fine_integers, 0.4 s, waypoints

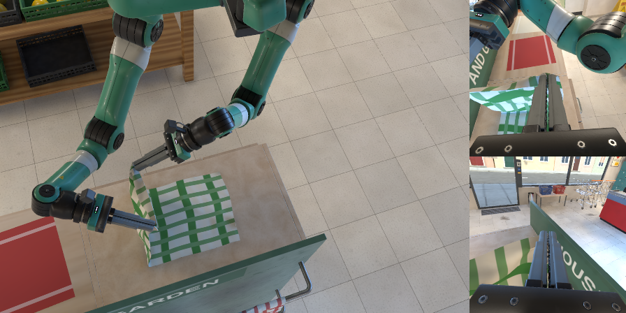R 443 -276 1408, 41 88 -22, 91 -42 0, 2. L 274 -269 1401, 3 -86 -50, -100 -4 0, 2. Base. Camera 810 -250 2488, -41 19 -89, 27 96 8
44271,-27604,140846,-17164,-11000,-13731,169,27417,-26880,140075,16208,-15638,9338,202,0,0,0

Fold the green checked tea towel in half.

44113,-20997,133927,-18063,-12808,-11685,141,27032,-20609,133420,17654,-16345,8491,207,0,17,-1
